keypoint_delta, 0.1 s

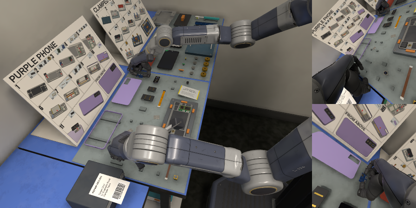R -90 638 822, 0 100 0, -95 0 30, 15, tips 17 25 107, 18 66 108, 6 44 69, -10 40 61, -21 39 55. L -83 569 348, -1 100 0, 64 0 -77, 15, tips 17 -26 106, 17 -68 108, 7 -44 74, -10 -40 66, -22 -39 59. Base. Camera 636, -2 71 71, 100 3 0

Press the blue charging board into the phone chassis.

R500490500486500504514500495t500504498i501495498m500500498r500500498l500501498 L500500500503499496497499503t500500500i500500500m500500500r500500500l500500500 B500500500
